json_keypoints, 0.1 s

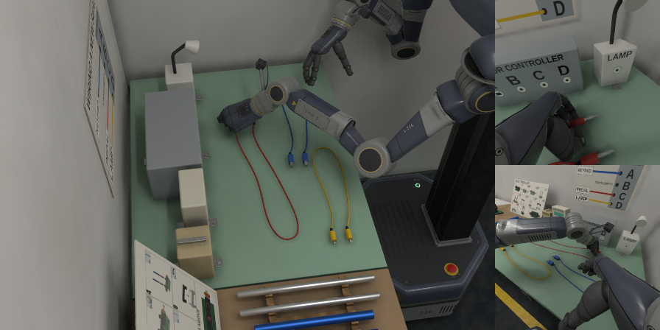R 335 -115 139, -9 49 -86, 98 19 0, 96, tips 15 -12 123, 21 106 124, 4 106 125, -13 107 122, -28 104 102. L 614 -105 15, 7 -44 -90, -98 -17 1, 1, tips 18 -35 105, 19 -58 107, 6 -43 67, -10 -40 60, -21 -39 54. Base. Camera 718 1126 1306, -7 -63 -77, -99 14 -2
{"right": {"points": [345.9, -174.6, 242.5, 277.8, -126.3, 138.6, 391.7, -104.6, 138.7], "thumb": [15.0, -12.0, 123.1], "index": [21.1, 105.7, 124.2], "middle": [4.0, 106.2, 125.3], "ring": [-12.5, 106.7, 121.6], "little": [-28.1, 104.4, 102.2]}, "left": {"points": [605.9, -52.8, 122.9, 603.8, -107.0, 15.4, 624.4, -103.4, 15.2], "thumb": [17.7, -34.7, 105.3], "index": [18.7, -57.7, 107.3], "middle": [6.4, -43.5, 67.0], "ring": [-9.6, -39.9, 59.8], "little": [-20.9, -39.1, 54.1]}, "base": [0.0, 0.0, 0.000]}

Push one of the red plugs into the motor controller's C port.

{"right": {"points": [345.4, -174.5, 242.6, 277.3, -126.0, 138.8, 391.3, -104.3, 138.9], "thumb": [14.9, -11.9, 123.1]}, "left": {"points": [613.8, -45.4, 155.5, 606.7, -102.9, 49.9, 625.6, -96.9, 47.3], "thumb": [18.8, -42.6, 102.2], "index": [20.0, -49.7, 103.3], "middle": [6.4, -43.5, 64.0], "ring": [-9.6, -40.9, 57.7], "little": [-20.9, -40.1, 52.1]}, "base": [-0.1, 0.1, 0.000]}
